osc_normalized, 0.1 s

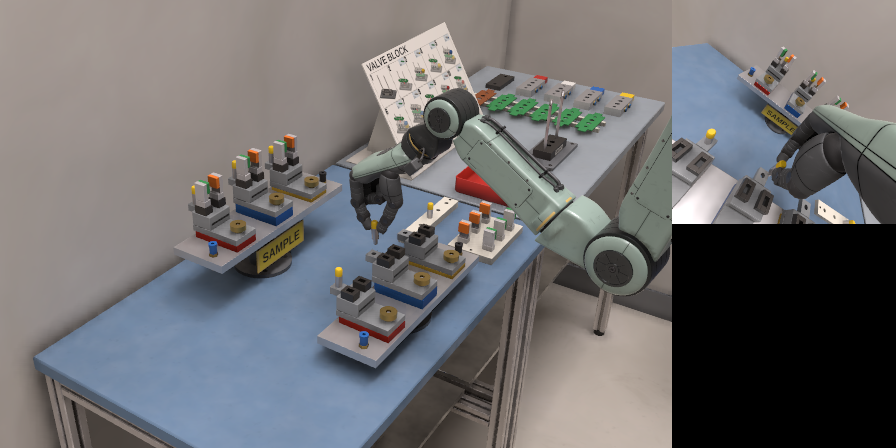R 595 -148 1034, 0 -1 -100, 97 -24 0, 0, tips 20 43 147, 22 69 150, 8 53 76, -13 51 68. Base. Camera 228 1074 1763, 29 -82 -50, -94 -34 0

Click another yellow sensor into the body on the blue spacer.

[0.002, 0.005, -0.019, 0.000, 0.000, 0.000, 1.00, 0.000, 0.000, 0.000, 0.000, 0.000, 0.000, 0.000, 0.000, 0.000, 0.000, 0.000, 0.000, 0.000, 0.000, 0.000]
